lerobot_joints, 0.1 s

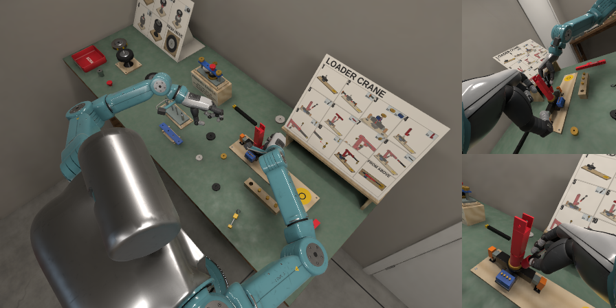R joints 68 13 -72 84 32 -56 74, 578 68 137, 7 45 -89, 99 10 12, 9, tips 15 35 124, 25 59 125, 6 59 125. L joints 27 63 -17 111 101 -53 -24, 464 247 205, 11 -41 -91, -64 67 -38, 31, tips 16 -15 107, 16 -78 108, 6 -44 74. Torso joints 350. Base. Camera 78 -275 1043, 35 39 -85, 74 -68 0
{"right_j1.pos": 68.0, "right_j2.pos": 13.3, "right_j3.pos": -72.1, "right_j4.pos": 84.5, "right_j5.pos": 32.4, "right_j6.pos": -55.7, "right_j7.pos": 74.2, "right_grip.pos": 9, "right_thumb_x.pos": 15.3, "right_thumb_y.pos": 34.7, "right_thumb_z.pos": 123.7, "right_index_x.pos": 24.7, "right_index_y.pos": 58.7, "right_index_z.pos": 124.8, "right_middle_x.pos": 6.5, "right_middle_y.pos": 58.9, "right_middle_z.pos": 125.1, "left_j1.pos": 27.3, "left_j2.pos": 63.2, "left_j3.pos": -16.8, "left_j4.pos": 111.2, "left_j5.pos": 101.2, "left_j6.pos": -53.1, "left_j7.pos": -24.1, "left_grip.pos": 32, "left_thumb_x.pos": 15.6, "left_thumb_y.pos": -15.4, "left_thumb_z.pos": 107.2, "left_index_x.pos": 15.9, "left_index_y.pos": -78.3, "left_index_z.pos": 107.7, "left_middle_x.pos": 6.3, "left_middle_y.pos": -43.7, "left_middle_z.pos": 74.1, "t1.pos": 349.8, "forward.pos": 0.0, "left.pos": 0.0, "turn_left.pos": 0.0}

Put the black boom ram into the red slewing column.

{"right_j1.pos": 68.0, "right_j2.pos": 13.4, "right_j3.pos": -72.1, "right_j4.pos": 84.5, "right_j5.pos": 32.4, "right_j6.pos": -55.7, "right_j7.pos": 74.2, "right_grip.pos": 13, "right_thumb_x.pos": 15.3, "right_thumb_y.pos": 33.4, "right_thumb_z.pos": 123.6, "right_index_x.pos": 24.7, "right_index_y.pos": 60.0, "right_index_z.pos": 124.9, "right_middle_x.pos": 6.5, "right_middle_y.pos": 60.9, "right_middle_z.pos": 125.1, "left_j1.pos": 27.3, "left_j2.pos": 63.2, "left_j3.pos": -16.7, "left_j4.pos": 111.2, "left_j5.pos": 101.2, "left_j6.pos": -53.1, "left_j7.pos": -24.1, "left_grip.pos": 32, "left_thumb_x.pos": 15.7, "left_thumb_y.pos": -15.0, "left_thumb_z.pos": 107.1, "left_index_x.pos": 16.0, "left_index_y.pos": -78.7, "left_index_z.pos": 107.7, "left_middle_x.pos": 6.3, "left_middle_y.pos": -43.7, "left_middle_z.pos": 73.8, "t1.pos": 349.8, "forward.pos": 0.0, "left.pos": 0.2, "turn_left.pos": 0.0}
